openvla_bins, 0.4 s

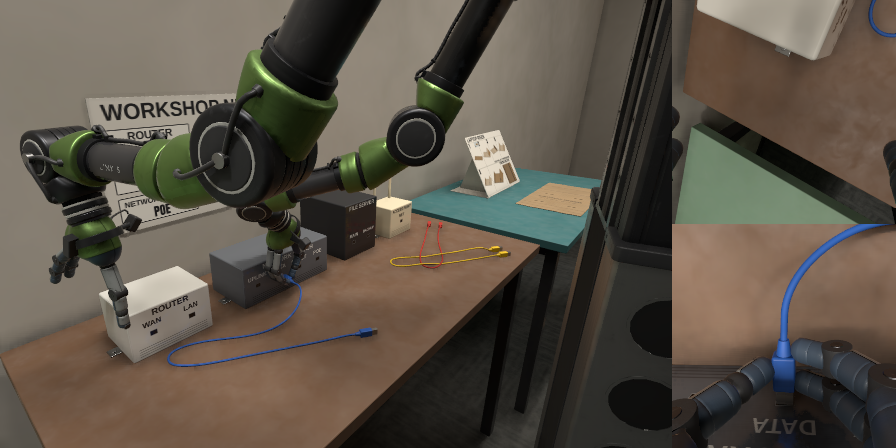R -118 126 971, 3 91 42, -62 35 -70, 11, tips 0 -15 145, 12 13 146, -12 13 146. L -400 117 656, -31 83 47, 84 47 -27, 126, tips 0 75 145, 12 -74 147, -12 -74 147. Base. Camera 514, 0 -94 -35

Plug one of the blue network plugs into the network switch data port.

125 127 131 128 128 128 0 128 129 128 128 128 128 128 127 128 128 128 128 128 128 128 255 128 128 128 128 128 128 128 128 128 128 128 128
